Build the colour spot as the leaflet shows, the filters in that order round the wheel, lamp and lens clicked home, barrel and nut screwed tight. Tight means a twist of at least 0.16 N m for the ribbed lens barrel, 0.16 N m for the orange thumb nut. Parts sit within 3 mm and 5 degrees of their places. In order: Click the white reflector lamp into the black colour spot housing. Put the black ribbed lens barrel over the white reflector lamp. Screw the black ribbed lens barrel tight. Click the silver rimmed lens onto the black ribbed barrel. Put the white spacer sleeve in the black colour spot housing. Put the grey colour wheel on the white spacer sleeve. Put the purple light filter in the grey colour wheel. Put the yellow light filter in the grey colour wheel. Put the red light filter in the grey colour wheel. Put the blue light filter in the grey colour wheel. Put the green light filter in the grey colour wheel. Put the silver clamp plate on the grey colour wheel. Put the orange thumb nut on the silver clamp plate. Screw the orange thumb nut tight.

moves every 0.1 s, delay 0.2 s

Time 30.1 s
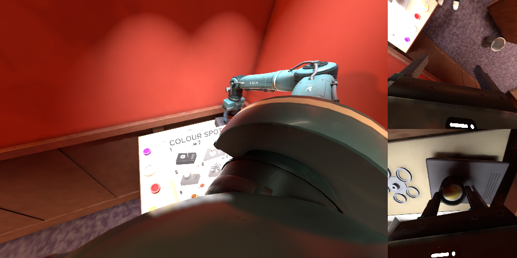C544 R554617396498600499590502544059e585534334 L399522260500600500436500423110e396494190 E450544

hold
hold
R500501500500499500500
R501501501501482499500
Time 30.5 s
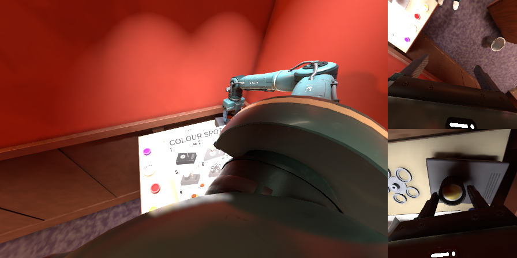C544 R554617396498600499590502544069e585534334 L399522260500600500436500423110e396494190 E450544

R501500502501460499500
R499499501500449500500
R498500500499446500500
R498500500499445500500
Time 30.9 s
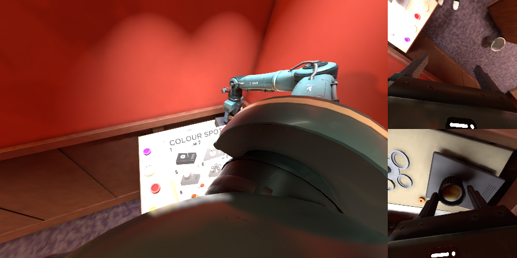C544 R554617397500600500566500575069e585534334 L399522260500600500436500423110e396494190 E450544

R499500500498446500500
R500500500498446500500
R500500500499446501500
R500500500499446501500
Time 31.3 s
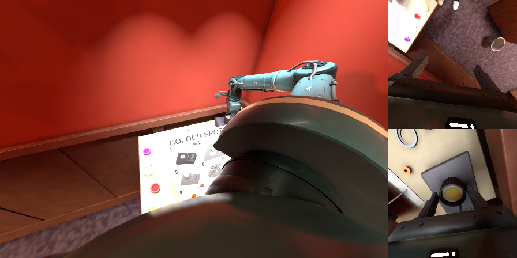C544 R554617397500600500489500599069e584534334 L399522260500600500436500423110e396494190 E450544

R500500500499446500500
R500500500499446500500
R500500500498446500500
R500500500498446500500
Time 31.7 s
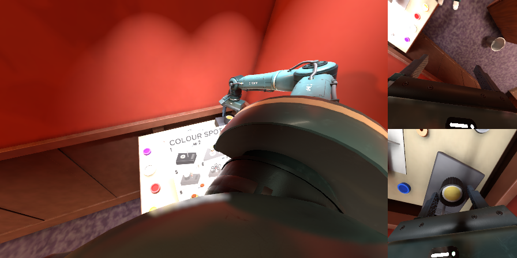C544 R554617397500600500420500560069e584534334 L399522260500600500436500423110e396494190 E450544

R500500500499447501460
R500500500499464501460
R500500500500486500460
R500500500500498500460
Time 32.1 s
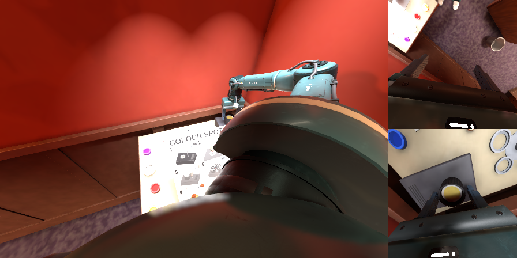C544 R554617397500600500400500492069e584534334 L399522260500600500436500423110e396494190 E450544

R499500500500502500490
R499500500500519500490
R499501500501540500490
R499501500501551499500
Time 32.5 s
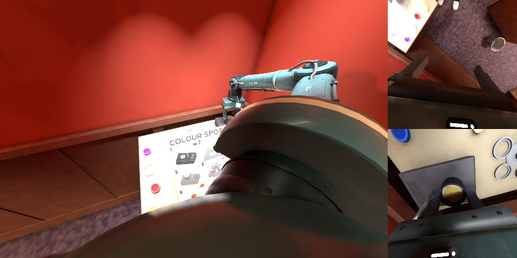C544 R554617397500600500401500485058e584534334 L399522260500600500436500423110e396494190 E450544

R499501500501554499500
R499501500502554499500
R499501500502554498500
R499501500501555499500
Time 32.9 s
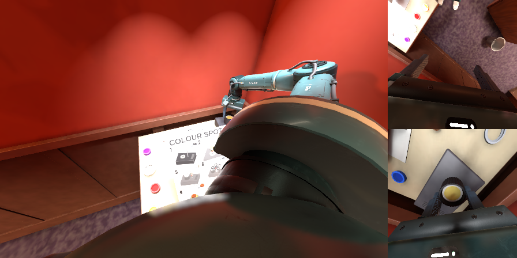C544 R554617397499600500418499557058e584534334 L399522260500600500436500423110e396494190 E450544

R499501500501554499500
R499501500501554499500
R499501500501554499500
R499501500502554499500
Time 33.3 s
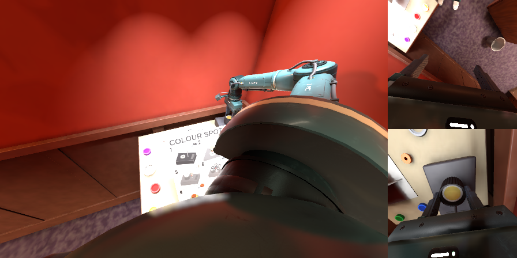C544 R554617397500600500486500599058e584534334 L399522260500600500436500423110e396494190 E450544

R499501500502554499500
R499500500502554499500
R499500500502552499500
R499500500502535499500
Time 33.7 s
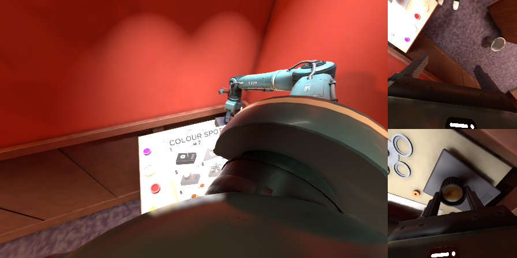C544 R554617397500600499564501577057e584534335 L399522260500600500436500423110e396494190 E450544

R499500499502514499500
hold
hold
R500500500500500500500
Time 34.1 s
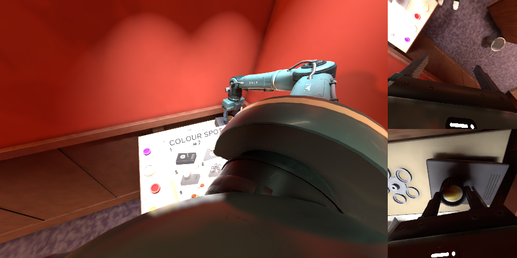C544 R554617397499600499590502544057e584534334 L399522260500600500436500423110e396494190 E450544

hold
hold
hold
R499500500500500500514
R500500500500500500512
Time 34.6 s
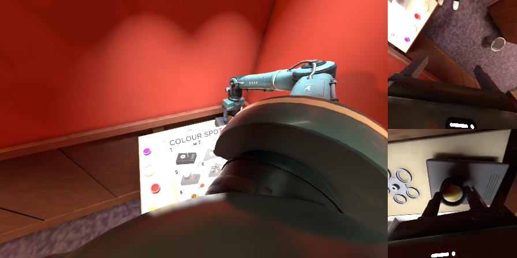C544 R554617397499600499590502544057e584534334 L399522260500600500436500423110e396494190 E450544

R500499500
hold
hold
R501500500501485499500
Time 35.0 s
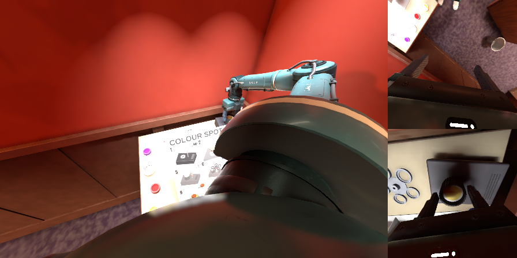C544 R554617397499600499590502544069e584534334 L399522260500600500436500423110e396494190 E450544

R500501500501463499500
R500501500499450500500
R500501500498446500500
R501500500499446500500
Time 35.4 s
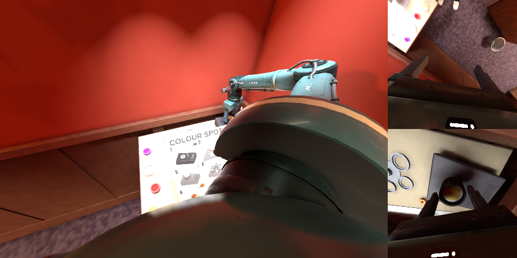C544 R554617397500600500575500566069e584533334 L399522260500600500436500423110e396494190 E450544

R500500500499446501500
R500500500499446501500
R500500500499446500500
R500500500499446500500
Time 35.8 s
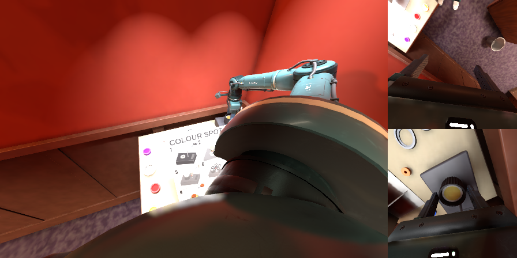C544 R554618397500600500492500600069e584533334 L399522260500600500436500423110e396494190 E450544

R500500500498446500500
R500500500498446500500
R500500500499446500500
R500500500499446501500
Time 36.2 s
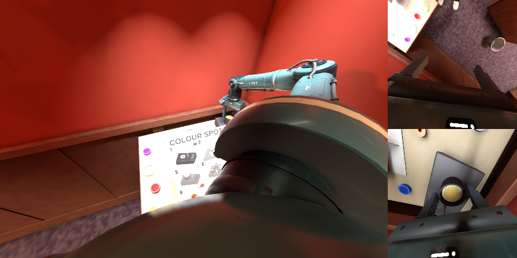C544 R554618397500600500422500562069e584533334 L399522260500600500436500423110e396494190 E450544

R501500500498446501460
R500500500499460500460
R500500500500482500460
R500500500500496500460
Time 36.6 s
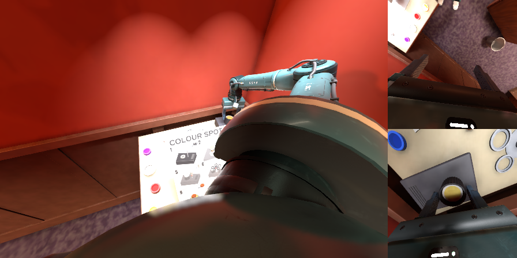C544 R554618397500600500401500487063e584533334 L399522260500600500436500423110e396494190 E450544

R500500500500500500490
R500500500500515500490
R500500500501537499490
R500500500501550499500
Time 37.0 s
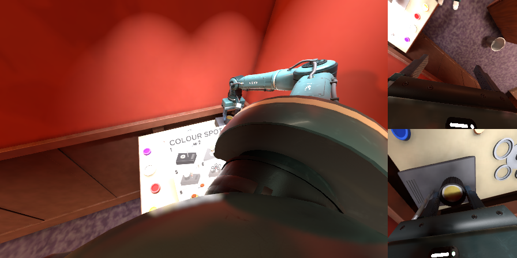C544 R554618397500600500402500482059e584533334 L399522260500600500436500423110e396494190 E450544

R500500500501553499500
R500500500501554499500
R500500500502554499500
R500500500502554499500
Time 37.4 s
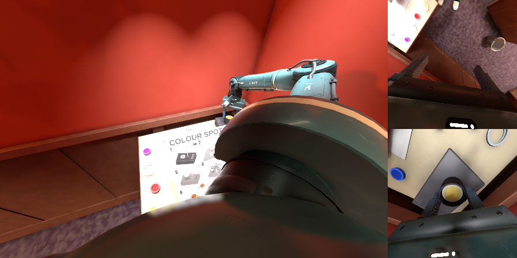C544 R554618397499600500410500544059e584533335 L399522260500600500436500423110e396494190 E450544

R500500500501554499500
R500500500501554499500
R500500500502554499500
R500500500502554499500
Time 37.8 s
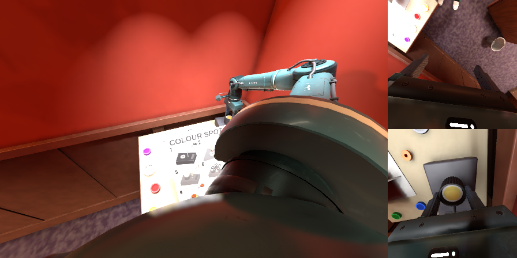C544 R554618397500600499482501598059e584533335 L399522260500600500436500423110e396494190 E450544

R500500500502554499500
R500500500503554499500
R500500500503553499500
R500500501502539499500
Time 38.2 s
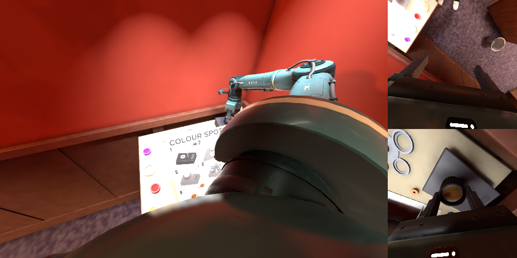C544 R554618397500600498551502586059e584533335 L399522260500600500436500423110e396494190 E450544

R500500500502518498500
hold
hold
R500500500501499499514
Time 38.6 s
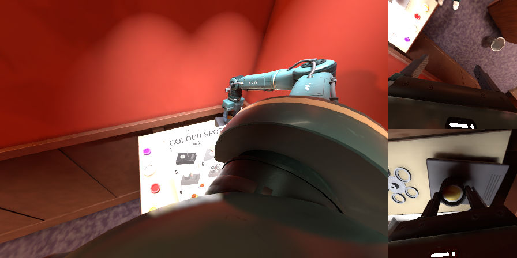C544 R554618397499600499589501545059e584533335 L399522260500600500436500423110e396494190 E450544

R500500500501499499510
hold
hold
R501500501500500499500
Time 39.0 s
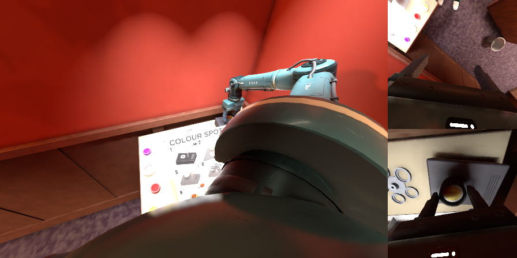C544 R554618397499600500589501546069e584533335 L399522260500600500436500423110e396494190 E450544

R501500501500486499500
R500500500499464500500
R500500500499450501500
R500500500499447501500
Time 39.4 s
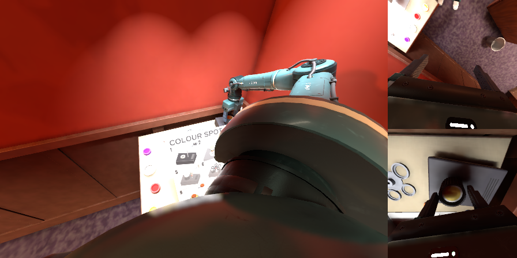C544 R554618397500600500580500560069e584533335 L399522260500600500436500423110e396494190 E450544

R500499500499446500500
R500500500499446500500
R500500500498446500500
R500500500498446500500
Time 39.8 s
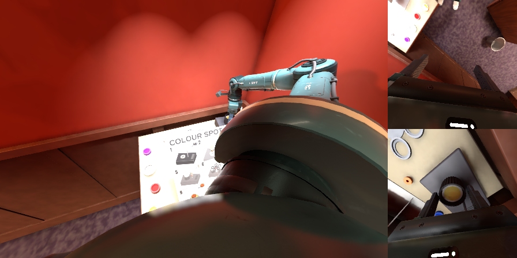C544 R554618397500600500512500599069e584533335 L399522260500600500436500423110e396494190 E450544

R500500500499446501500
R500500500499446501500
R500500500499446500500
R500500500499446500500
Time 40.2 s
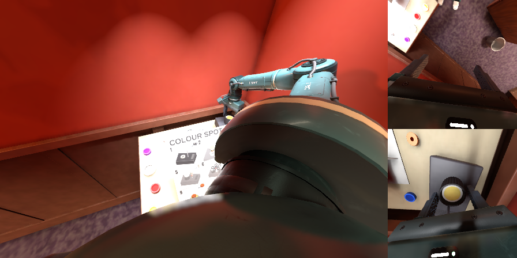C544 R554618397500600500435500576069e584533335 L399522260500600500436500423110e396494190 E450544

R500500500498446500500
R500500500498447500500
R500500500499461500500
R500500500500482500500
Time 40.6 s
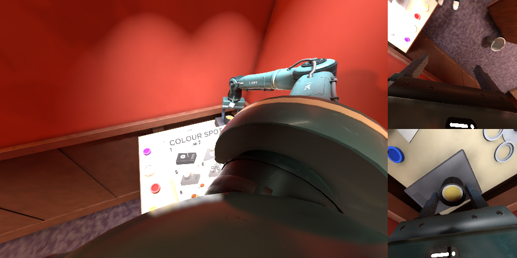C544 R554618397500600500400500504069e584532335 L399522260500600500436500423110e396494190 E450544

hold
R500500500500500500460
R500500500500501500460
R500500500500501500460
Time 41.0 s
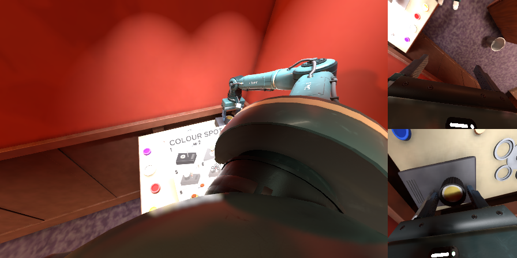C544 R554618397500600500402500478069e584532335 L399522260500600500436500423110e396494190 E450544

R500500500500500500460
R500500500500500500490
R500500500500514500490
R500500500501536500490
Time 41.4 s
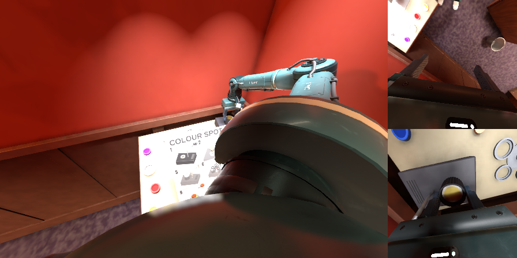C544 R554618397500600500402500479058e584532335 L399522260500600500436500423110e396494190 E450544

R500500500501550500500
R500500500502554500500
R500500500502554499500
R500500500502554499500
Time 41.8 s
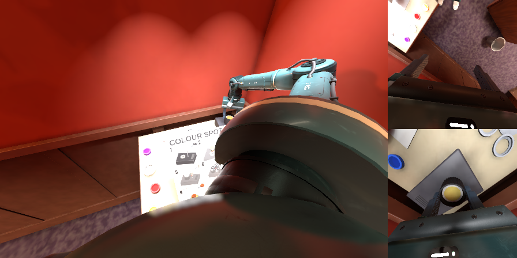C544 R554618397500600499406500535058e584533335 L399522260500600500436500423110e396494190 E450544

R500500500502554499500
R500500500502553499500
R500500500502554500500
R500500500502554500500
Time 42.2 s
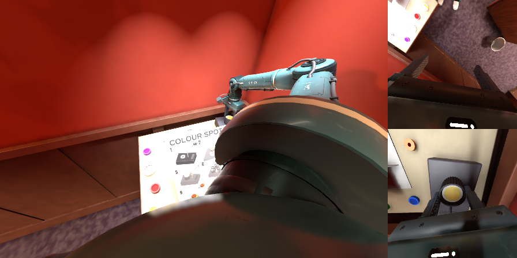C544 R554618397500600500462500592058e584533335 L399522260500600500436500423110e396494190 E450544

R500500500502554499500
R500500500502554499500
R500500500503554499500
R500500500503553498500
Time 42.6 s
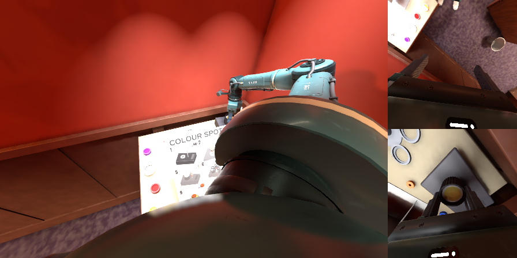C544 R554618397499600498542502591058e583533335 L399522260500600500436500423110e396494190 E450544

R500500500502539498500
R500500500502518498500
hold
hold
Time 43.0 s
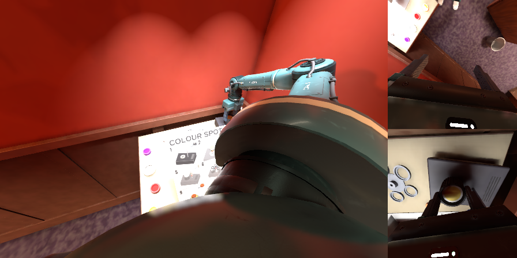C544 R554618397499600499587502549057e583533335 L399522260500600500436500423110e396494190 E450544

R500500500501499498514
R500500500501499498512
hold
hold
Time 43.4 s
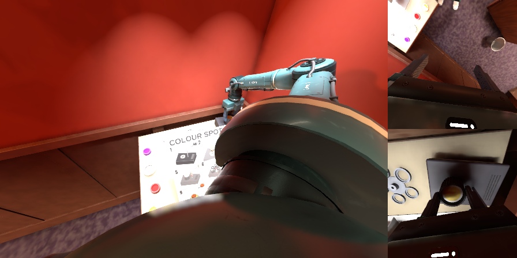C544 R554618397499600499589501545064e583532335 L399522260500600500436500423110e396494190 E450544

hold
R501500500500486500500
R501500500499464500500
R500500500499450500500
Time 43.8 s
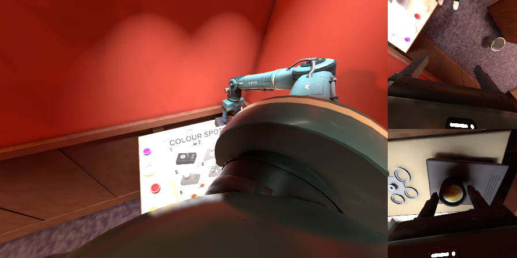C544 R554618397500600500588500548069e583532335 L399522260500600500436500423110e396494190 E450544

R500500500499446501500
R500499500498446501500
R500500500498447500500
R500500501499447500500
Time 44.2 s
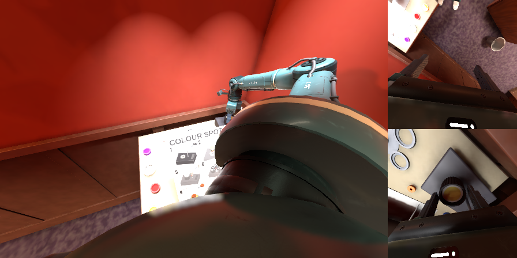C544 R554618397500600500532500595069e584532335 L399522260500600500436500423110e396494190 E450544

R500500500499446501500
R500500500499446501500
R500500500499446500500
R500500500499446500500
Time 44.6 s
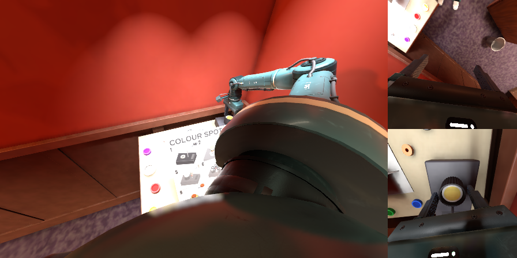C544 R554618397500600500462500592069e584532335 L399522260500600500436500423110e396494190 E450544

R500500500498446500500
R500500500498446500500
R500500500499447501500
R500500500499461501500
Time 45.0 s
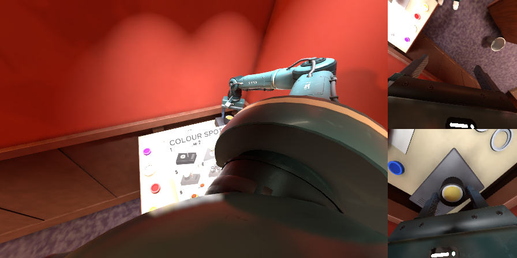C544 R554618397500600500403500525069e584532335 L399522260500600500436500423110e396494190 E450544

R500500500499482500500
hold
R500500500500500500460
R500500500500501500460
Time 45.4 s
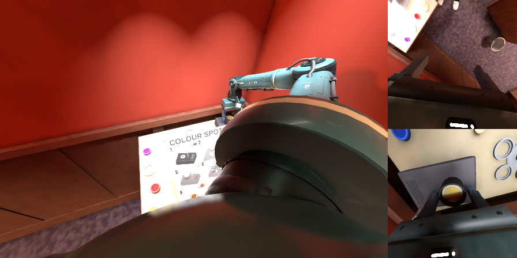C544 R554618397500600500402500479069e583532335 L399522260500600500436500423110e396494190 E450544

R500500500500501500460
R500500500500500500460
R500500500500500500490
R500500500501514500490
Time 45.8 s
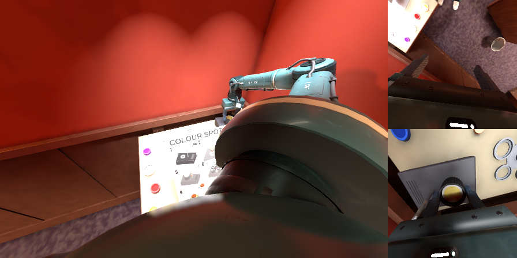C544 R554618397500600500402500479059e583532335 L399522260500600500436500423110e396494190 E450544

R500500500501537500490
R500500500501550499500
R500500500501553499500
R500500500502554499500
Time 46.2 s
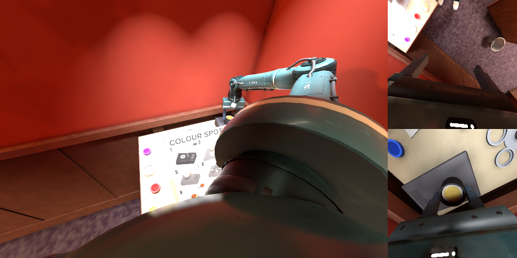C544 R554618397499600500401500515059e583532335 L399522260500600500436500423110e396494190 E450544

R500500500502554499500
R500500500501554499500
R500500500501554499500
R500500500501554499500
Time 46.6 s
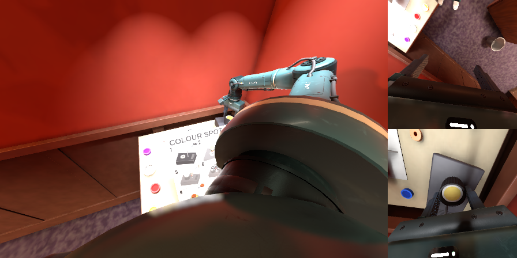C544 R554618397500600500444500583059e584532335 L399522260500600500436500423110e396494190 E450544

R500500500502554499500
R500500500502554499500
R500500500502554499500
R500500500503554499500
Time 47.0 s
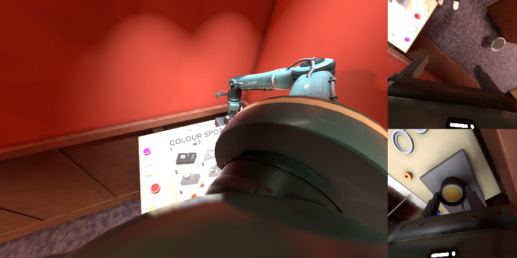C544 R554618397500600499522501597059e583532335 L399522260500600500436500423110e396494190 E450544

R500500500503553499500
R500500500502539499500
R500500500502518498500
hold
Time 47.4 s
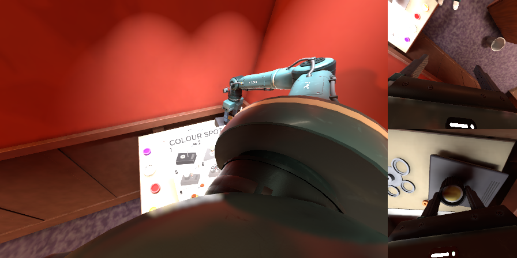C544 R554618397499600499585502553059e583532335 L399522260500600500436500423110e396494190 E450544

hold
R500500500501499499514
R500500500501499499510
hold
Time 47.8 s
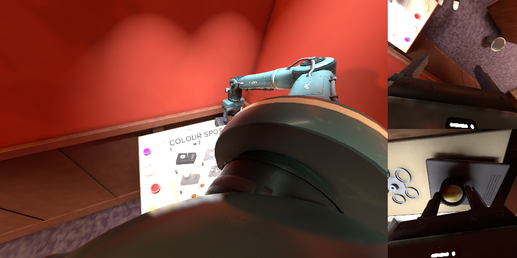C544 R554618397499600499589501545060e583532335 L399522260500600500436500423110e396494190 E450544

hold
R501500501500500499500
R500500501500486499500
R500500500499464500500
